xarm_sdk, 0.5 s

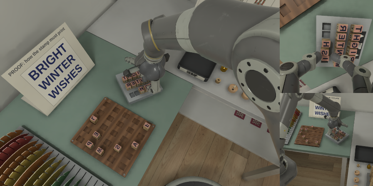R 651 -7 70, 7 -1 -100, 99 -8 7, 19, tips 0 -22 175, 30 124 158, 0 20 178, -30 124 157. Camera 310 263 749, 40 -28 -87, -51 -86 5
arm.set_servo_cartesian([651.1, -6.9, 70.0, 175.9, 0.1, 85.4])
arm.set_gripper_position(106)
arm.move_thumb(0.0, -22.5, 175.4)
arm.move_index(30.3, 124.0, 157.6)
arm.move_middle(0.0, 19.8, 178.0)
arm.move_ring(-30.3, 124.0, 157.4)

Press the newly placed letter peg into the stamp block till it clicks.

arm.set_servo_cartesian([651.4, -6.9, 69.8, 175.9, 0.1, 85.4])
arm.set_gripper_position(21)
arm.move_thumb(0.0, -15.3, 175.4)
arm.move_index(30.3, 124.9, 156.7)
arm.move_middle(0.0, 10.5, 178.1)
arm.move_ring(-30.3, 125.0, 156.5)
